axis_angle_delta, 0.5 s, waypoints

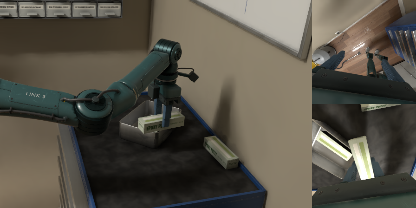R 495 -536 1071, 0 0 -100, -58 -82 0, 40. L 399 318 1194, 0 0 -100, 0 -100 0, 110. Camera -445 -947 1608, 82 38 -43, 45 -89 7

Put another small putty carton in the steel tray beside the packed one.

right position: 10.1 10.5 -1.2; rotation: 0.00 0.00 1.00 36.4; gripper: 3.3
left position: 0.0 0.0 0.0
